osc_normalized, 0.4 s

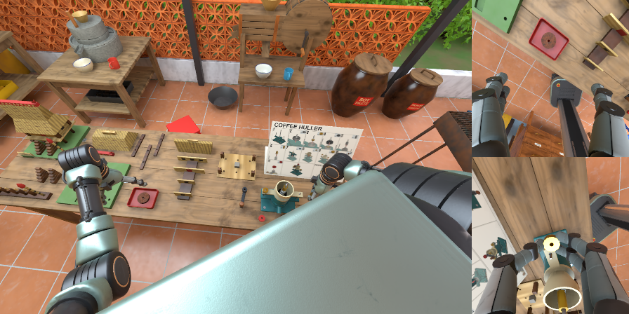R 234 -461 918, -2 1 -100, -71 71 2, 15, tips 0 -16 145, 12 16 147, -12 14 147. L 545 236 1011, 0 0 -100, 0 -100 0, 126, tips 0 75 145, 12 -74 147, -12 -74 147. Base. Head -26 57. Camera 116 -32 1680, 48 -23 -84, -44 -90 0

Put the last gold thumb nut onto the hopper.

[0.186, 0.169, -0.001, 0.006, -0.003, 0.324, 0.99, 0.000, 0.000, 0.000, 0.000, 0.000, 0.000, 0.000, 0.000, 0.000, 0.000, 0.000, 0.000, 0.000, 0.000, 0.000, -1.00, 0.000, 0.000, 0.000, 0.000, 0.000, 0.000, 0.000, 0.000, 0.000, 0.000, 0.000, 0.000, 0.000, 0.000]
